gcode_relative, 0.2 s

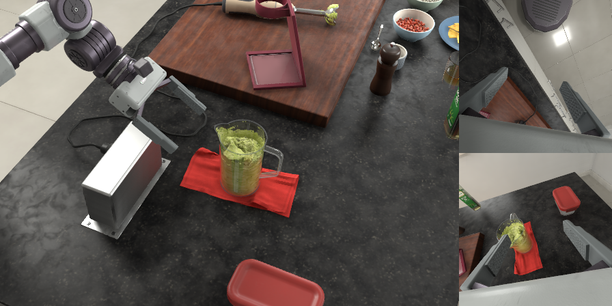R 548 -566 226, 58 -61 -54, -73 -69 0, 104. L 446 -14 242, 0 0 -100, 0 100 0, 104. Camera 325 -1323 1025, 26 62 -74, 93 -36 2

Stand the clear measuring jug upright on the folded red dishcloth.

T1 G91 G1 X-13.1 Y-9.4 Z11.1 A0.7 B0.3 C0.6 S104.0
T2 G91 G1 X-0.2 Y0.6 Z0.1
